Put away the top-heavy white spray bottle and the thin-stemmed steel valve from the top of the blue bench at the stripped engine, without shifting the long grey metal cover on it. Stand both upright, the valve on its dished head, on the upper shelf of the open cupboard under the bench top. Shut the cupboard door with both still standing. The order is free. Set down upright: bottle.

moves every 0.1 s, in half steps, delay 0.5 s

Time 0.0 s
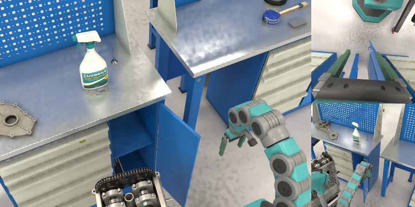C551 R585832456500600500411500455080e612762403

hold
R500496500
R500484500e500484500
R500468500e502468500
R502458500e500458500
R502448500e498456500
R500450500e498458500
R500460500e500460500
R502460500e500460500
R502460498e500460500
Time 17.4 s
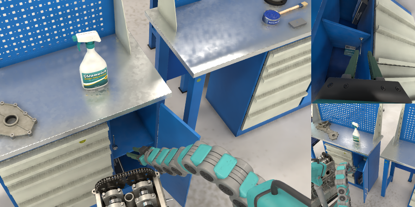C551 R483870477442562553432500426028e545775413

R510392480508496510500
R508390488510498512500
R506390496510498514500
R504392502512500516500
R502392506514502516500
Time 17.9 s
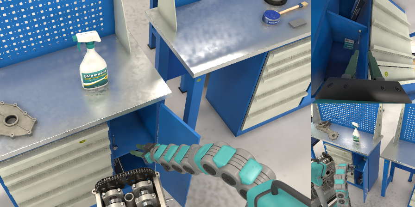C551 R488851469439560552435500424028e557764406

R500394506514502516500
R502392506512500516500
R502390502512500516500
R504388502514502516500
R504390504514502516500
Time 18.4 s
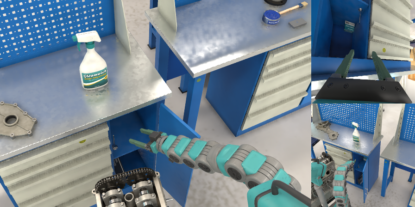C551 R489818467431545557436500423056e575752394

R504392508512500514500
R506392508512500514500
R506390506512502514500
R502392504512502514500
R494396510512500514500
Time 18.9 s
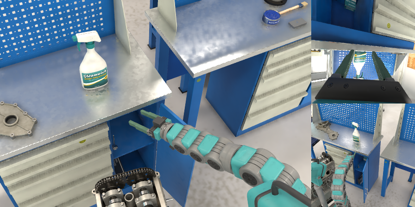C551 R489788468426527562435500424056e584745388

R484398520512500514500
R466420536510500514500
R444446550508500512500
R430476562506502508500
R424494564506502506500
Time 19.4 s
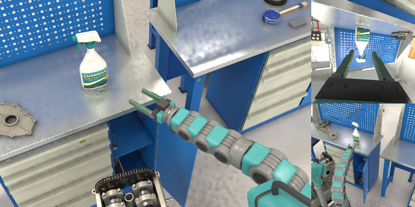C551 R489758470424512564435500424056e588740386

R426506564
R432504560
R442504550
R454506540
R468504528
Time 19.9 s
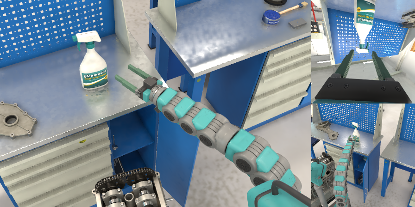C551 R473745484424502565435500424056e572741399

R478502520
R490498510502500502500
R500498502
hold
hold
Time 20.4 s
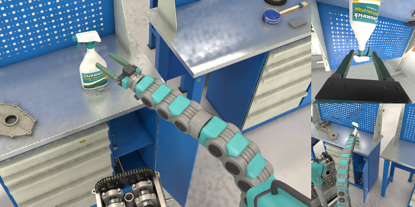C551 R458746498424501565435500424056e558746412

R490498512
R478498522
R468500530
R464498534500498502500
R466498534
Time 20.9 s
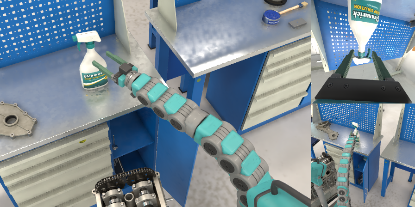C551 R456746499424500565435500424056e556747413

R470498532
R478494524
R486496516
R496500510
hold
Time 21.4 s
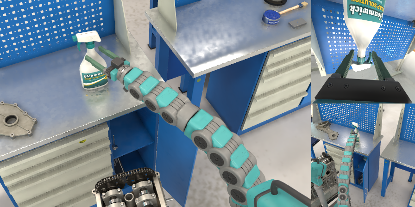C551 R447747508424501565435499424056e548752423

R504494498
hold
hold
hold
R504496500500500500460
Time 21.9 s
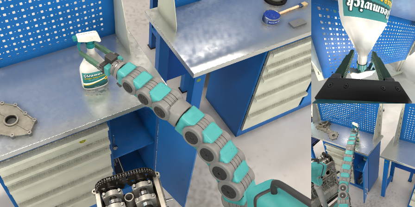C551 R443747512424500565435499424056e543755428

R502496500500500500460
R502496500500500500460
hold
R504498498502500500460
R502498498502500500460
R502496500500500500465
hold
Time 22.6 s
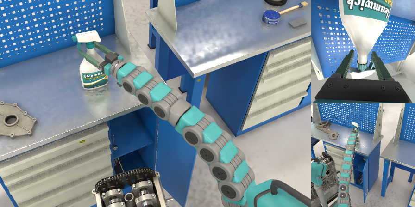C551 R443746512424500565435499424056e543755428

R508490494
R516476488
R534466472
R556464454502498502500
R570474440
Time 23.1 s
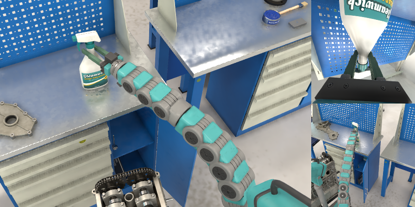C551 R443747512424500565435500424030e543755428

R574478432
R570486428500498500500
R568494428
R568492428500496500500
R566486428
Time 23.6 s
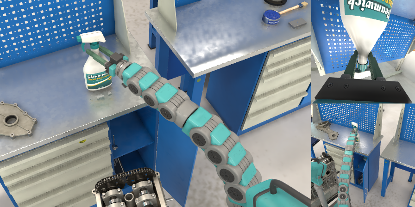C551 R450742506423500564436500423030e551750422

R564494428
R564508430502498500500
R552530446
R528564470
R510574488
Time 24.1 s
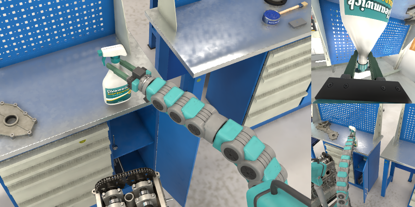C551 R470740486422500563437500422030e572740403

R502564496
R502550498
R502530498
R502518498e490506496
R502504498e492502496
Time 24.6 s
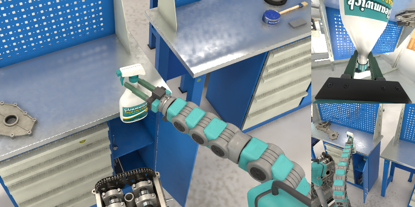C551 R484748470422499562438500422030e586740388

Re498500500
hold
hold
R502500500
R502512500e498516500
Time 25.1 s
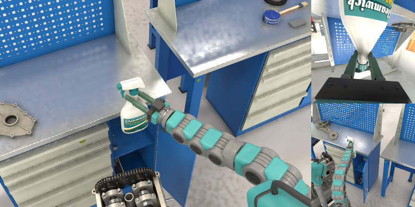C551 R484761470422500562438500422030e583744387

R504528500e498534498
R504538498e498544498
R502542498e498544500
R502540500e498542500
R502532500e500538500
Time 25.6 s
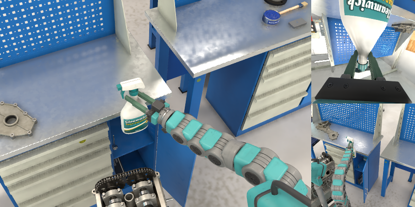C551 R484762470422500562438500422030e583745388

R504516498e502528498
R504500498e500512498
Re498502500
R502496500
hold
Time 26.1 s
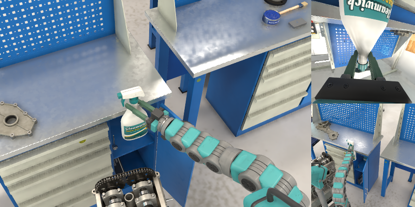C551 R484773470422500562438500422030e583755388

hold
R502516502
R502540504500502500500
R502566506498504498500
R504582504496504496500
R506594506494504494500
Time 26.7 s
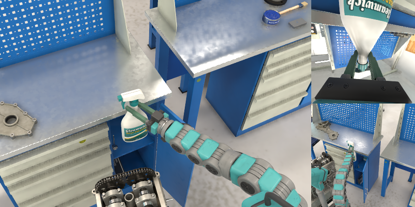C551 R484776470422500562438500422030e584759388

R506596508494504494500
R506598506496504494500
R506596506496504496500
R506592510494506494500
R502592520494508492500
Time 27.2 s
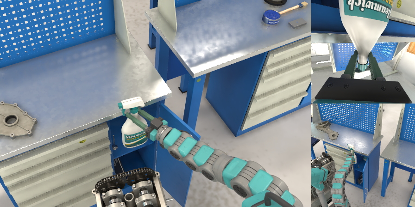C551 R484790471423501564436500423030e578764387

R498584530492510492500
R494574538492512494500
R492568546494514494500
R492566556496516496500
R498554570502516504500e428556538
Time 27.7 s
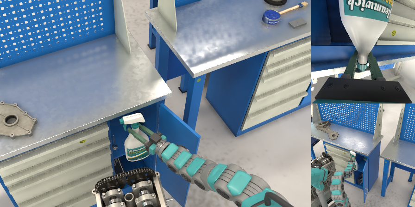C551 R485818473426507567433500426030e566774390

R504542582508514508500e438562556
R509524590512510510500
R507506592514504512500
R490498588512502508500
R474500580506504504500
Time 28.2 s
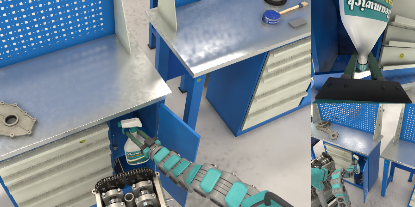C551 R482843488436514576423500436030e544789400

R468502564
R470502550500502500500
R480506534
R490504520
R498500510
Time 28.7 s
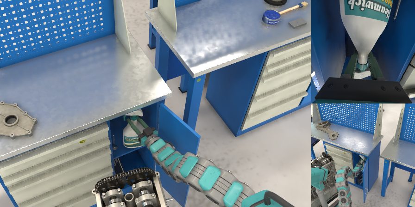C551 R481849513441501581419500441030e536802422

hold
hold
hold
hold
hold
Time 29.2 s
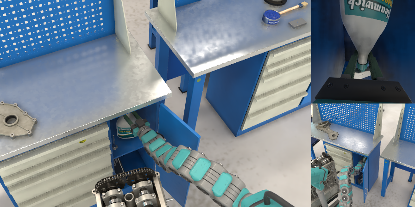C551 R474852523442500582418500442030e533807429

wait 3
R500496498
R500500498
R500504500
R502506500
R502506498
R502494500
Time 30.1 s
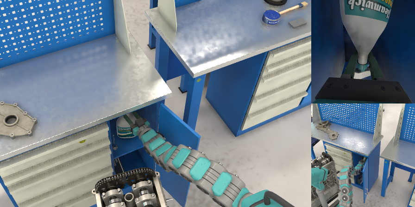C551 R474852524442500581419500442030e533806429

hold
hold
R502494498
hold
hold
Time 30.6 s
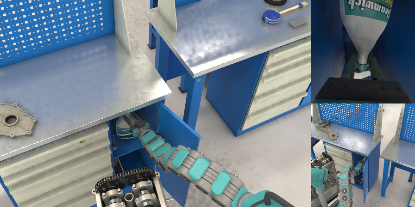C551 R474853524442500581419500442030e532808430

R502494498500500502516
R502498498
hold
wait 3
R502498500
R506498492
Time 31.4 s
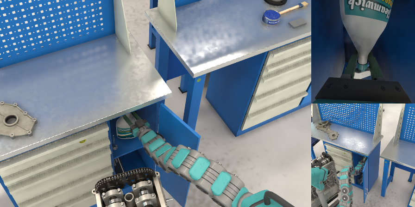C551 R474853524442500581419500442031e532808429

R514496480
R528496462
R542498446
R542496432496498496500
R538498424488496490500
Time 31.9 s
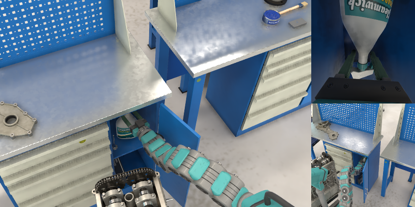C551 R474853524442500581419500442046e532808430

R528504426480492486500
R518508432476490482500
R514512436472488478500
R512510434472488476500
R510508436474488478500
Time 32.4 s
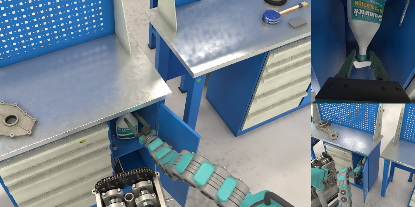C551 R483853509441503580420500441046e538800417

R510506438476488480500
R510504448480490480500
R508500458484492484500
R506502468488492488500
R504500476490494490500
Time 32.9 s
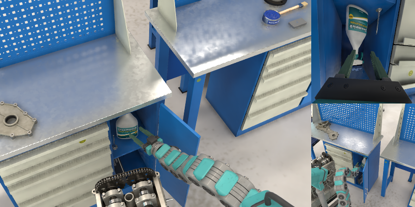C551 R487856490436532570426500433046e552785407

R504498486
R502496494
hold
hold
R512482496496500496460
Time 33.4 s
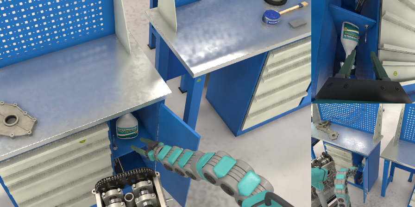C551 R489857478437551559432500427046e562777406

R522462488492500490460
R536442480488500486460
R548430474484500484460
R558422472484502484465
R566420466486504486500
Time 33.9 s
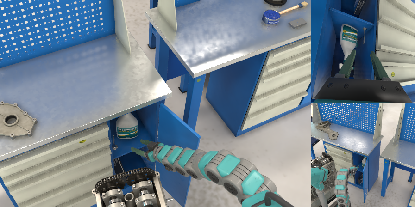C551 R490857477438553557432500427046e562776405

R570422464488506488500
R574424466490506490500
R580430474490506490500
R582434484490504488500
R586440498490502488500
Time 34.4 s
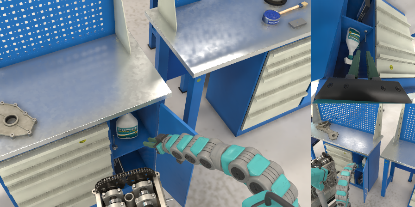C551 R504837469447568550431500427008e583762399

R592452511488500488500
R592464527490496490500
R594478539492490492500
R592492545496482494500
R586508546498478496500
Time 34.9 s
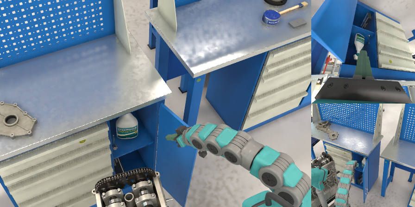C551 R526818463455577546429500430000e602754391

R560546532498482496500
R530574518500488498500e538544532
R510578504e520538518
R500566496e506526506
R498548496
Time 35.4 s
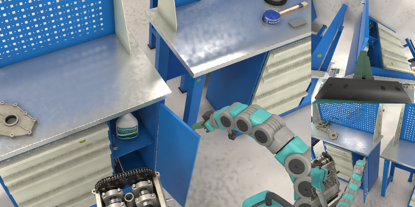C551 R549813472455582536437499422000e619755400

R500532498
R502514498
hold
hold
hold
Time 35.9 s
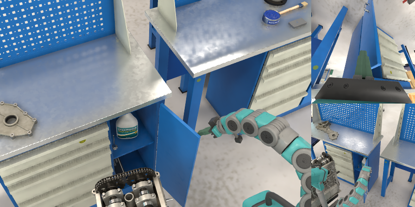C551 R555832475453582532443500418000e629766408

hold
hold
R500500500
R500502502
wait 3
R486500486
R470500472
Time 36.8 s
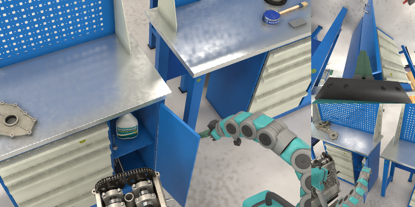C551 R555834474453582532443500418000e629767408

R458498464500502500500
R446498458
R436498454502502500500
R426498456502504502500
R416498462502504504500
R410502465502502506500
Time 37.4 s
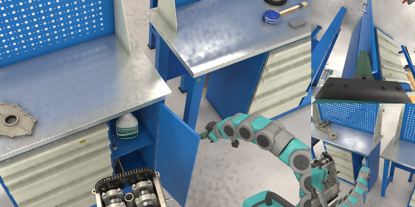C551 R550834471453582533443500418000e624765405

R408502475502502506500
R408504483504504506500
R408504495504504506500
R410498507504502508500
R414496518504502508500
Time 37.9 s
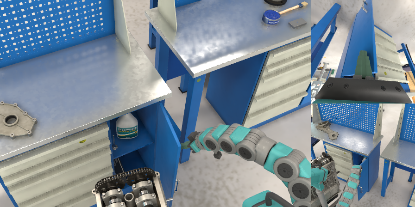C551 R530834459454581536440501420000e606759398

R420494524504504508500
R428496530504502506500
R434500534504502506500
R442498536506502506500
R450498536504502506500
